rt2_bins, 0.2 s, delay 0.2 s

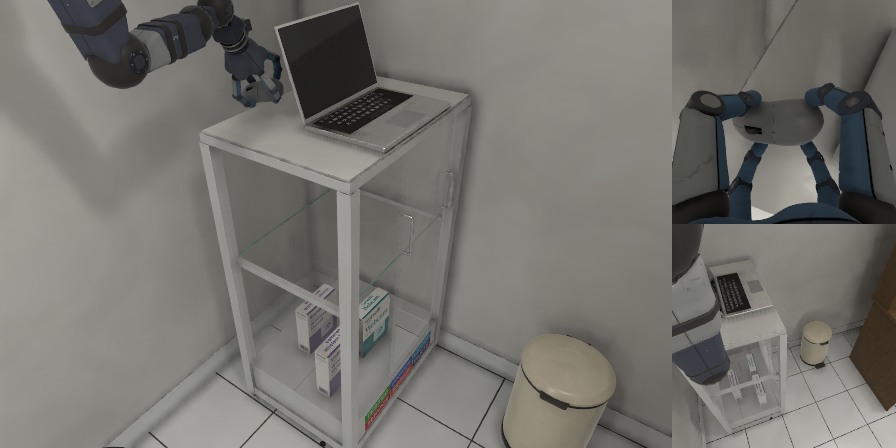R 413 284 1094, 46 32 -83, 24 -94 -23, 75, tips 0 -45 146, 45 -3 146, -3 46 146, -44 2 146. Base. Camera -25 -815 1494, 41 71 -57, 86 -51 -2

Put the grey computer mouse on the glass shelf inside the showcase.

0 105 112 130 143 121 117 154 128 128 128 129 129 128 128 128 128 128 128 128 128 128 128
